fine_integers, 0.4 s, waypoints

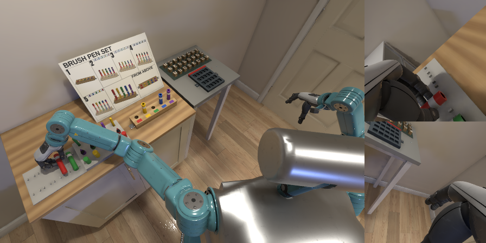R 484 -296 140, 0 0 -100, 100 0 0, 96, tips 15 -12 123, 21 106 124, 4 106 125. L 367 745 49, 2 2 -100, 57 -82 0, 13, tips 15 -32 124, 21 -60 125, 4 -61 125. Base. Camera 53 309 742, 56 -11 -82, -10 -99 6
48401,-29604,14015,22189,22204,45,9600,1502,-1192,12311,2122,10562,12426,404,10615,12531,36651,74507,4943,-29884,-9269,-372,1315,1514,-3231,12399,2073,-6008,12505,416,-6084,12497,0,0,0

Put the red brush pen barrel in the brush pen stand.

48403,-29628,14005,22191,22207,50,9600,1501,-1190,12311,2123,10560,12426,403,10614,12531,37735,70281,10125,-29185,-8731,-4211,23,1613,-4633,11900,2073,-5108,12205,440,-5664,12351,4,-12,-2
